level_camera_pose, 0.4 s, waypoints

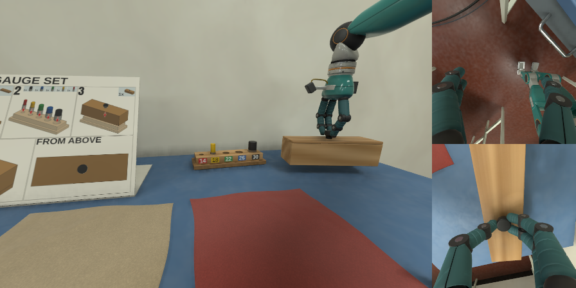R 327 82 480, -1 100 1, 6 -1 100, 15, tips 0 -19 145, 12 12 146, -12 13 146. L -392 147 -219, 0 100 0, 70 0 72, 126, tips 0 75 145, 12 -74 147, -12 -74 147. Base. Head -46 14. Camera 1064, 0 25 97, 100 0 0
R582520370499600501506499600015t500500500i500500500m500500500 L402537195500600500570500572126t500500500i500500500m500500500 B500500500 E500500

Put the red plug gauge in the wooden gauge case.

R582521370499600501506499600000t500518492i500485493m500486494
